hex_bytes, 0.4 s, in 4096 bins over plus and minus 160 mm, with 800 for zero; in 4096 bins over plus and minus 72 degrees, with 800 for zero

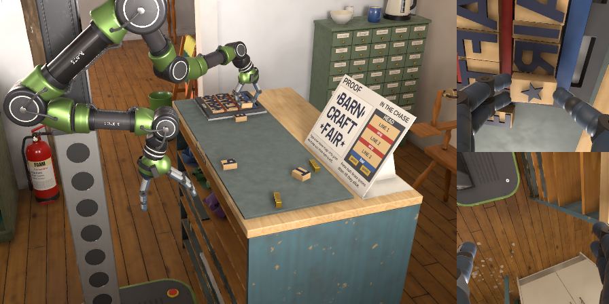R -177 780 1203, 27 96 5, 95 -27 17, 126, tips 0 -75 146, 12 74 147, -12 74 147. L 73 815 2021, -7 100 -2, 94 8 32, 45, tips 0 31 145, 12 -31 147, -12 -31 146. Base. Camera 876, 0 47 89, 100 1 0

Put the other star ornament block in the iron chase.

8008008008008008000008008008008008008008008008007F580D847800800800C32800800800800800800800800800800800800
